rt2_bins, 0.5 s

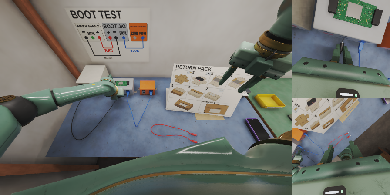R 278 -351 353, 0 0 -100, -74 -67 0, 50. L 557 81 49, 39 -9 -92, -22 -98 0, 11. Base. Head -13 55. Camera 123 -16 601, 56 -13 -82, -22 -97 0

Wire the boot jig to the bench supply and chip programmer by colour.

0 128 128 128 128 128 128 139 132 127 129 128 128 128 254 128 128 128 128 128
